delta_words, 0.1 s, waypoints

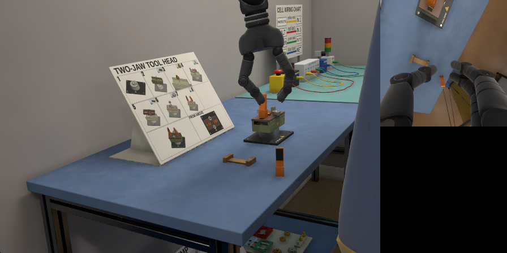R 194 199 1061, 15 99 -3, 97 -15 -21, 30, tips 0 -27 177, 15 25 178, -15 26 178. Camera 1233, -2 25 97, 100 7 0

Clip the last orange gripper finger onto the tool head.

R right 1 down 3 near 18 ccw 13 close 1t500500500i500500500m500500500
